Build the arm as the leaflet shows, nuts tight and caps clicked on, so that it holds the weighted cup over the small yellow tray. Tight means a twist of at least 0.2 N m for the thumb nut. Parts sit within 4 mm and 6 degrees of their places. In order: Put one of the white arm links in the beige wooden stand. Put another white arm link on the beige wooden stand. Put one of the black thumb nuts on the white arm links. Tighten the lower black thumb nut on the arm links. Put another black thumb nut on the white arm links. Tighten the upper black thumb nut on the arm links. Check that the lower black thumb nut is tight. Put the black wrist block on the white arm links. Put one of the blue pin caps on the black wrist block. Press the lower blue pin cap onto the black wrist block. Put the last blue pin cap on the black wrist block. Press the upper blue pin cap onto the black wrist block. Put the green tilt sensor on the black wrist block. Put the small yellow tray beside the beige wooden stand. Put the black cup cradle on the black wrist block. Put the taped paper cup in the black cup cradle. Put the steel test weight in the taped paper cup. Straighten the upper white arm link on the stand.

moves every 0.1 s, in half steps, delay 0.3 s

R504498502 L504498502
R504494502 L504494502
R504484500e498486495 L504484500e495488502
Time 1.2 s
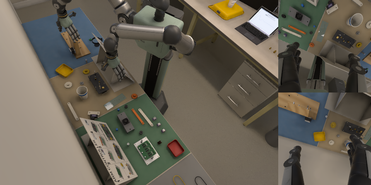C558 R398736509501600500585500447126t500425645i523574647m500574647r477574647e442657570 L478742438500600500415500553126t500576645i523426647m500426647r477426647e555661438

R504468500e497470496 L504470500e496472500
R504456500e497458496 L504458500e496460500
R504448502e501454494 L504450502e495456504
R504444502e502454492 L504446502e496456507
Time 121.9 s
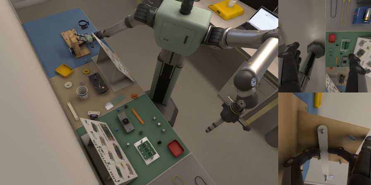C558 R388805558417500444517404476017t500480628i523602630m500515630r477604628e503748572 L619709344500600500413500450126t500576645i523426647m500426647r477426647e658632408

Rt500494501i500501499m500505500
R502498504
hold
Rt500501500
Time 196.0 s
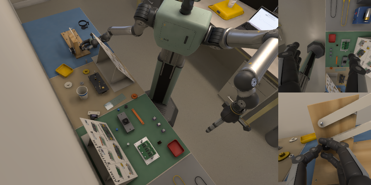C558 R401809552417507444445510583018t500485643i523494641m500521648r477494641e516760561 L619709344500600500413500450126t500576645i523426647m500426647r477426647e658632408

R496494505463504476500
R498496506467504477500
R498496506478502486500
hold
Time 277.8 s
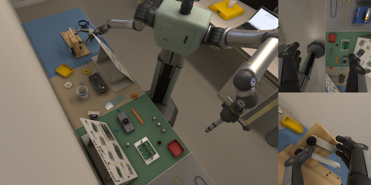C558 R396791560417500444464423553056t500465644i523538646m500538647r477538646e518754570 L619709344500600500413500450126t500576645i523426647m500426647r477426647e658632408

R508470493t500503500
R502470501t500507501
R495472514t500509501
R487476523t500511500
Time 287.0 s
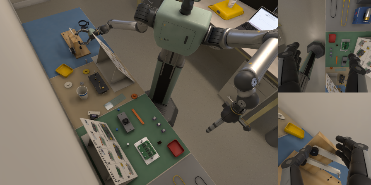C558 R399785554418500443463424553065t500455645i523538646m500538647r477538646e525755568 L619709344500600500413500450126t500576645i523426647m500426647r477426647e658632408

R495498514t500502500
R495496514t500498500
R496496512t500496500
R497502508t500494500
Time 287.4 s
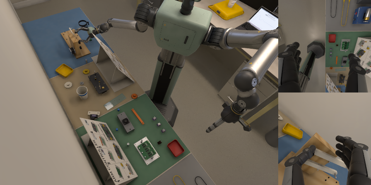C558 R398782556418500443464424553053t500468644i523538646m500538647r477538646e524754569 L619709344500600500413499450126t500576645i523426647m500426647r477426647e658632408

R498506506t500494501
R497508508t500494501
R497512508t500493501
R497516508t500492501
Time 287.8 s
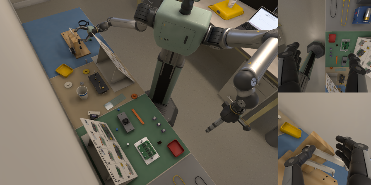C558 R397782558417500444464424553055t500466644i523538646m500538647r477538646e523754570 L619709344500600500413500450126t500576645i523426647m500426647r477426647e658632408

R497518508t500491501
R497518508t500489501
R496516505t500488501
R498516503t500487501
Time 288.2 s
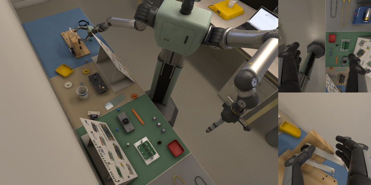C558 R396783559418500443464423553055t500466644i523538646m500538647r477538646e521753570 L619709344500600500413499450126t500576645i523426647m500426647r477426647e658632408

R499514502t500486500
R501512498t500485500
Rt500485500
Rt500485500
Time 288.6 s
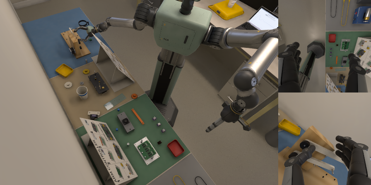C558 R395785561417500444464423553055t500466645i523538646m500538647r477538646e519752571 L619709344500600500413500450126t500576645i523426647m500426647r477426647e658632408

hold
hold
Rt500487500
R505502494
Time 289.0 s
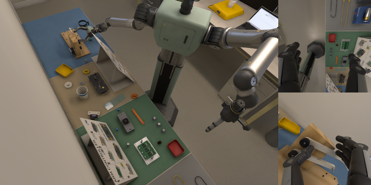C558 R394786562417500444464423553059t500462645i523538646m500538647r477538646e518752571 L619709345500600499413500450126t500576645i523426647m500426647r477426647e658632408

R498500506t500487500
R492496517
R492496517
R497502510t500504500
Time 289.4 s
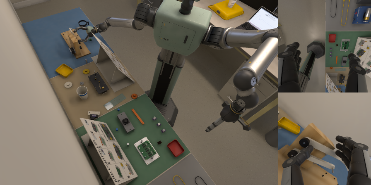C558 R394786562417500444464423553061t500460645i523538646m500538647r477538646e518752571 L619709345500600499413500450126t500576645i523426647m500426647r477426647e658632408

R506520499t500509500
R513538490t500510500
R520538477t500507500
R524524468
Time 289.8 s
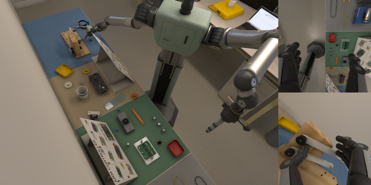C558 R393787564418500443464423553070t500451645i523538646m500538647r477538646e515750573 L619709344500600500413500450126t500576645i523426647m500426647r477426647e658632408

R528504464
R527486465500500497500
R517486481497502488500t500501500
R508494496493504480500
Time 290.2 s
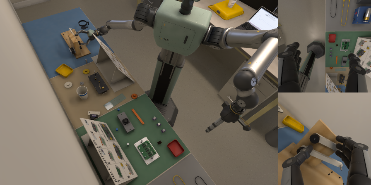C558 R397794559417500444464423553062t500459645i523538646m500538647r477538646e517753570 L619709344500600500413500450126t500576645i523426647m500426647r477426647e658632408

R502498501494504485500
R500500503
hold
hold
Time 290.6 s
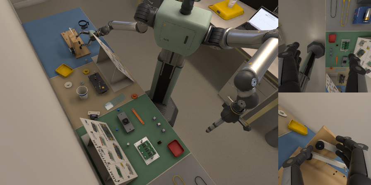C558 R400792555417507445457429556061t500460645i523538646m500538647r477538646e525756567 L619709344500600500413500450126t500576645i523426647m500426647r477426647e658632408

R500498500500498500500t500502500i500498500m500498500r500498500
R500500497t500505500i500495500m500495500r500495500
Rt500509500i500492500m500491500r500491500
R501502498t500511500i500489500m500489500r500489500
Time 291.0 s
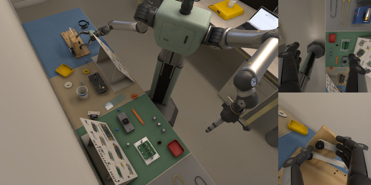C558 R399792555416507446457430557061t500460645i523538646m500538647r477538646e525756567 L619709344500600500413500450126t500576645i523426647m500426647r477426647e658632408

R503502500t500512500i500489500m500488500r500489500
R503502500t500503500i500498500m500498500r500498500
R503502500t500510497i500496499m500496499r500496499
R504502501t500518494i500493498m500493498r500493498
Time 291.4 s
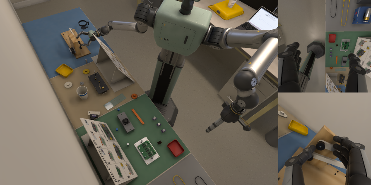C558 R399792555417507445457430556047t500466645i523531647m500531647r477530647e525756567 L619709344500600500413500450126t500576645i523426647m500426647r477426647e658632408

R504502501t500523491i500489497m500489497r500489497
R503500500
R500498503t500519493i500491498m500491498r500491498
R499496504t500495503i500505502m500505502r500506502
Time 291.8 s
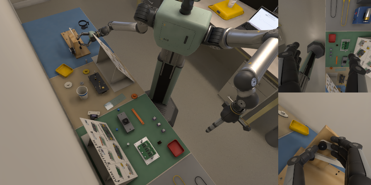C558 R400794554417508445456430556029t500476643i523522645m500522646r477522645e525756567 L619709344500600500413500450126t500576645i523426647m500426647r477426647e658632408

R498496503t500493504i500507503m500506503r500507503
R497498500t500493504r500508503
R498500499t500495502m500502501
Rt500498501
